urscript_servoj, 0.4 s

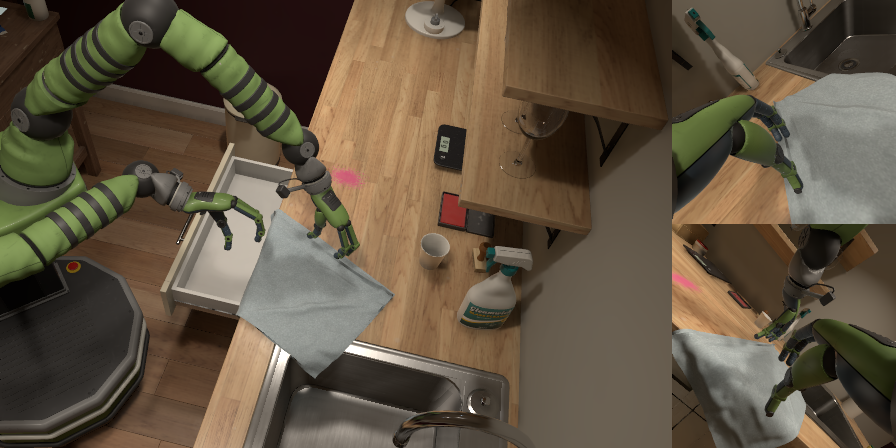R joints -26 102 72 79 20 -64 -116, 469 505 999, 50 27 -82, 43 74 51, 65, tips 15 1 145, 23 81 144, 6 81 144. L joints 26 26 -25 96 46 18 -65, 553 676 975, -1 -4 -100, -92 -39 3, 66, tips 15 0 145, 23 -80 144, 6 -81 144. Torso joints 523. Camera 1200 160 2098, -48 40 -79, 54 84 10
servoj([-0.4497, 1.7761, 1.2617, 1.3836, 0.3481, -1.1152, -2.0199]) # right
rq_move(115) # right
set_thumb([0.015, 0.001, 0.145]) # right
set_index([0.023, 0.081, 0.144]) # right
set_middle([0.006, 0.081, 0.144]) # right
servoj([0.4468, 0.4602, -0.4309, 1.6748, 0.8019, 0.3154, -1.1382]) # left
rq_move(113) # left
set_thumb([0.015, 0.000, 0.145]) # left
set_index([0.023, -0.080, 0.144]) # left
set_middle([0.006, -0.081, 0.144]) # left
set_torso([0.523])

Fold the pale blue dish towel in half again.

servoj([-0.4057, 1.8068, 1.3832, 1.2549, 0.5147, -1.0836, -1.9479]) # right
servoj([0.4877, 0.4443, -0.3771, 1.6956, 0.8010, 0.3068, -1.2389]) # left
set_index([0.023, -0.081, 0.144]) # left
